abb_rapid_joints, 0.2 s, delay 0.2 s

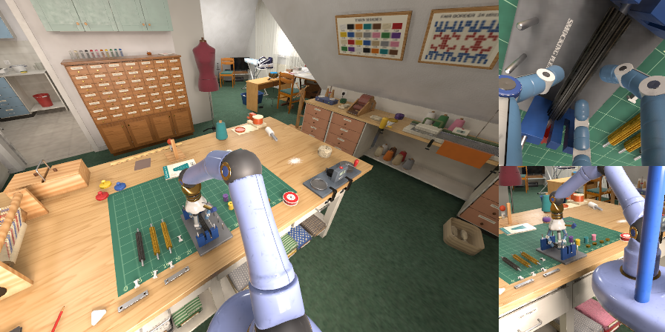R joints 16 45 28 90 -25 51 -73, 575 24 58, 0 0 -100, -7 100 0, 44, tips 0 -30 146, 26 15 147, -26 15 147. Torso joints 590. Camera 15 106 750, 68 -42 -60, -52 -85 0
MoveAbsJ [16.4,44.9,27.9,90.3,-25.3,51.3,-73.0], vmax, fine, tool0;
g_MoveTo 43.9;
Set_thumb [0.0,-29.7,146.4];
Set_index [26.1,14.8,146.8];
Set_middle [-26.2,14.9,146.9];
Set_torso [590.4];

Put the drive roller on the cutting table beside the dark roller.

MoveAbsJ [16.0,45.8,27.4,90.7,-25.8,50.0,-72.6], vmax, fine, tool0;
g_MoveTo 44.6;
Set_thumb [0.0,-29.9,146.4];
Set_index [26.2,14.9,146.7];
Set_middle [-26.3,15.0,147.0];
